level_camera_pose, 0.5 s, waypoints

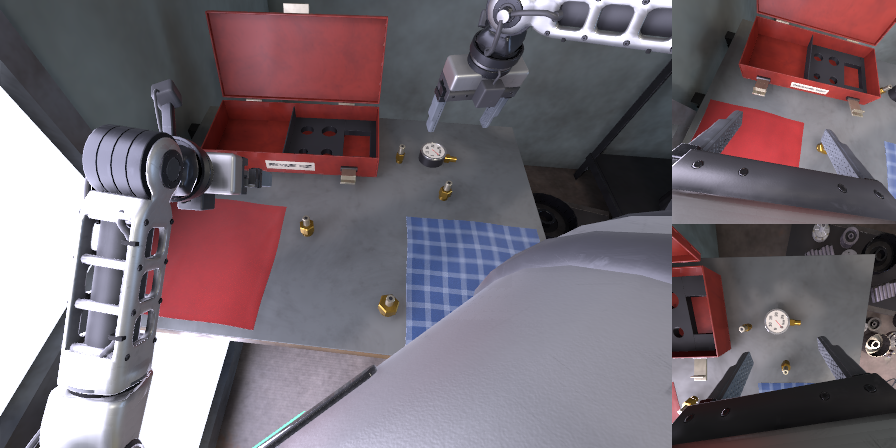R 221 374 487, -2 98 17, 99 0 11, 90. L -165 366 344, 6 77 64, 100 0 -8, 110. Base. Head -33 55. Camera 502, 0 82 57, 100 0 0
R555593372498598517599500511090 L459592336506577564600500492110 B500500500 E500500

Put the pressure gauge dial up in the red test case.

R552610381500600500589500546074
